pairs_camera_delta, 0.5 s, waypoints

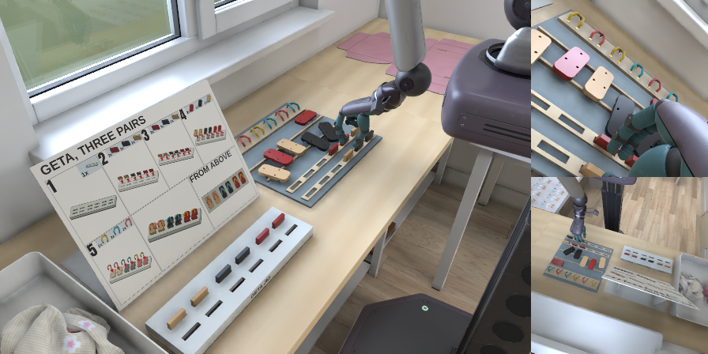R 218 -96 1154, -4 77 64, -79 -41 45, 20, tips 15 29 124, 23 63 125, 7 64 126, -10 40 66, -22 39 59. Base. Camera 703, 0 -79 -61

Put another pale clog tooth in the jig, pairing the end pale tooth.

position x=+2 y=+29 z=+25 rotation rx=+0.1 ry=+0.1 rz=+0.0 grip=+1 thumb thumb_x=+0 thumb_y=+0 thumb_z=+0 index index_x=+0 index_y=+0 index_z=+0 middle middle_x=+0 middle_y=+0 middle_z=+0 ring ring_x=+0 ring_y=+0 ring_z=+0 little little_x=+1 little_y=+0 little_z=-1 | base forward=+0 left=+0 turn_left=+0.0
